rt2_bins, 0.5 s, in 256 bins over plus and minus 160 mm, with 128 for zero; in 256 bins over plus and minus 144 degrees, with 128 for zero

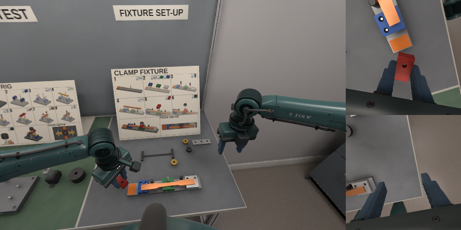R 416 -248 145, 0 -1 -100, -1 -100 1, 60. L 376 150 75, 0 0 -100, -82 58 0, 25. Base. Head -6 40. Camera 114 -9 583, 76 -8 -64, -10 -99 0

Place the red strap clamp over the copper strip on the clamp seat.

0 128 128 128 128 128 128 116 126 83 136 128 128 166 255 128 128 128 128 128
